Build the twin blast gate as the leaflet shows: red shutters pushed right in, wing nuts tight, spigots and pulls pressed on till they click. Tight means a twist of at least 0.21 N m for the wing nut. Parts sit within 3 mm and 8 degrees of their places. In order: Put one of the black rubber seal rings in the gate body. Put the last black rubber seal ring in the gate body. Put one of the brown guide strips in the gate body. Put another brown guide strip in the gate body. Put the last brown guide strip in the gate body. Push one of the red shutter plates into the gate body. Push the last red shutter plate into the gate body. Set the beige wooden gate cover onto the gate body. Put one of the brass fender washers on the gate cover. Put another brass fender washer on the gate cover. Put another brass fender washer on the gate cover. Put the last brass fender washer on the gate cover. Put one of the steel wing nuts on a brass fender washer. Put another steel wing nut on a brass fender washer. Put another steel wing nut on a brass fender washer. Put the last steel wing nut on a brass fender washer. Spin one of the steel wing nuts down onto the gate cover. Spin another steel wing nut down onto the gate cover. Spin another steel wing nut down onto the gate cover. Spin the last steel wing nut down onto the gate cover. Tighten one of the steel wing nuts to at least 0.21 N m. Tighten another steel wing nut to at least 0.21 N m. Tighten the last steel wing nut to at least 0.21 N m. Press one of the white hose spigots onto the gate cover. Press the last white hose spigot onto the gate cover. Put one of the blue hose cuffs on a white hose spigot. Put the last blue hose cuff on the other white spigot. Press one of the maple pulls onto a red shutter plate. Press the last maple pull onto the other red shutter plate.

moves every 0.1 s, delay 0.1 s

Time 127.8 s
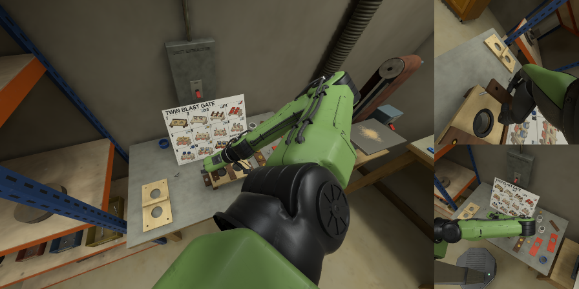C551 R492652333489595529404498471016t516523607i518563609m507545563r490543556e573556335 E451552

R500509500e502511499
R499511500e501512499
hold
R499501499500500500500
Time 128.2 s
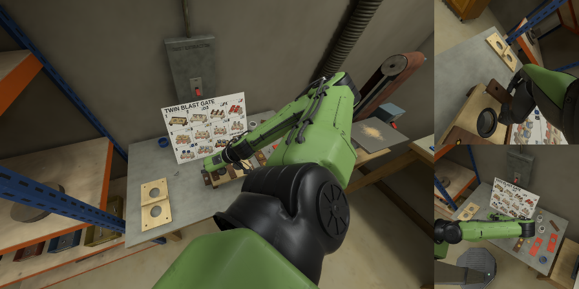C551 R492652333489595529404498471016t516523607i518563609m507545563r490543556e574556335 E451552

hold
hold
hold
hold
R500503500e500504500
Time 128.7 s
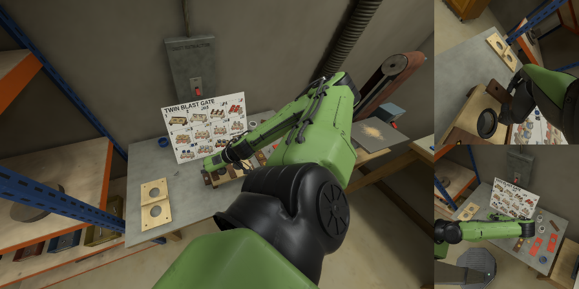C551 R492652333489595529404498471016t516523607i518563609m507545563r490543556e574557335 E451552

R500508500e500508500
R500510500e500510500
Re500507500
R499501500
